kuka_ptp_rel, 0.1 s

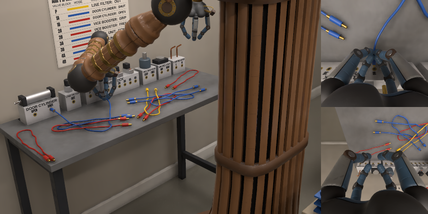R joints 70 61 -72 125 70 -115 -1, 570 -368 274, 11 1 -99, 70 71 8, 33, tips 0 -26 178, 26 0 179, 0 26 179, -26 0 179. L joints 33 51 -77 89 49 -98 3, 715 115 49, 4 0 -100, -71 70 -3, 1, tips 0 11 179, 14 -2 181, 3 -10 174, -11 1 174. Torso joints 385. Base. Camera -836 1109 766, 69 -60 -40, -67 -74 -4

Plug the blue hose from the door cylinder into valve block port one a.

R: PTP_REL {A1 -0.03, A2 0.03, A3 0.05, A4 0.01, A5 0.05, A6 -0.03, A7 0.04}
R: GRIP(33.3)
L: PTP_REL {A1 -0.01, A2 0.69, A3 -0.50, A4 -0.45, A5 0.70, A6 0.56, A7 0.10}
L: GRIP(0.0)
